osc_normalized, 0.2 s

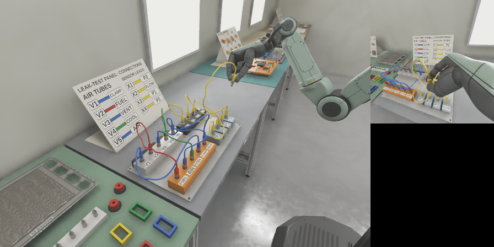R 625 53 1118, -2 65 -76, 100 3 -1, 0, tips 20 46 148, 29 70 150, 8 54 75, -13 51 67. Base. Camera 373 808 1410, 45 -70 -55, -85 -53 -2

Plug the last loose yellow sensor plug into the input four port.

[0.271, -0.113, -0.020, -0.007, 0.005, -0.005, 1.00, 0.000, 0.000, 0.000, 0.000, 0.000, 0.000, 0.000, 0.000, 0.000, 0.000, 0.000, 0.000, 0.000, 0.000, 0.000]
